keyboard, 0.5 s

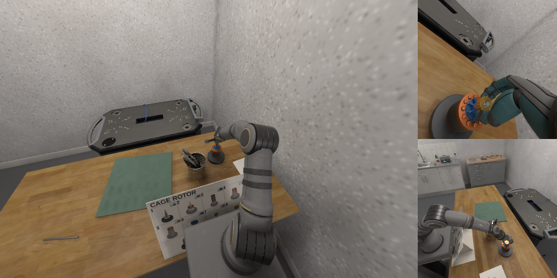R 50 671 621, -1 100 -1, -1 1 100, 23, tips 11 22 104, 21 57 105, 6 59 105. Base. Camera 815, 0 71 71, 100 0 0

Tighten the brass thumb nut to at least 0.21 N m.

> e8 x15 thumb 1 -5 3 index 0 2 1 middle 0 2 2
